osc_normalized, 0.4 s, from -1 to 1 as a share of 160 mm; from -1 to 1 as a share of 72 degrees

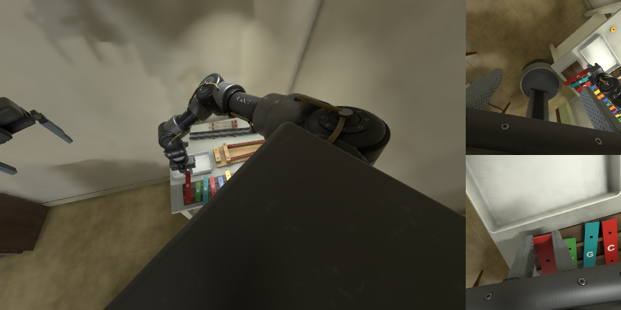R 515 -170 85, 1 0 -100, -63 -77 -1, 24. L 590 103 503, 0 0 -100, 0 -100 0, 110. Base. Head -49 57. Camera 97 -52 819, 36 -41 -84, -75 -66 0

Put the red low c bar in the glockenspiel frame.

[-0.013, -0.368, 0.098, -0.002, 0.002, 0.009, 1.00, 0.000, 0.000, 0.000, 0.000, 0.000, 0.000, -1.00, 0.000, 0.000, 0.000, 0.000, 0.000]
